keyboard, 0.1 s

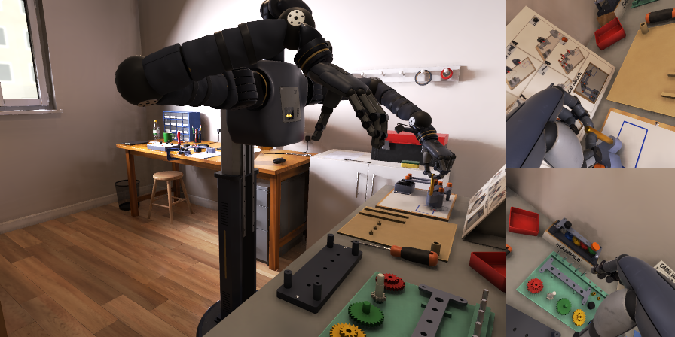R 171 74 574, 0 100 0, 81 0 -59, 96, tips 15 -12 123, 21 106 124, 4 106 125, -13 107 122, -28 104 102. L 610 275 1023, -1 100 -7, -25 6 97, 0, tips 17 -35 106, 19 -55 108, 7 -45 62, -10 -42 56, -22 -42 51. Base. Camera 388, 0 22 97, 100 0 0

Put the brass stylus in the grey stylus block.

L> d1 f10 s1 x1
